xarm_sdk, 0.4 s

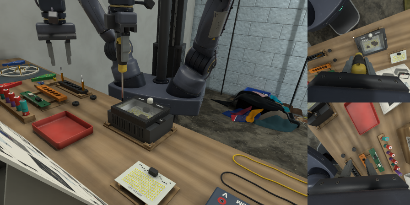R 424 -229 973, 0 0 -100, 72 -70 -1, 39. L 430 6 1020, 0 0 -100, 69 73 0, 33. Base. Camera 978 285 1163, -86 -27 -43, -32 94 5
right.set_servo_cartesian([423.6, -228.9, 972.7, -179.7, 0.0, 45.9])
right.set_gripper_position(303)
left.set_servo_cartesian([429.9, 5.9, 1019.9, -179.8, 0.0, 136.6])
left.set_gripper_position(254)
base.move(0.0, 0.0, 0.0)

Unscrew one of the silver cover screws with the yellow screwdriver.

right.set_servo_cartesian([423.6, -229.0, 972.6, -179.7, 0.1, 45.9])
left.set_servo_cartesian([429.5, 4.9, 1012.2, -179.9, -0.3, 166.5])
left.set_gripper_position(0)
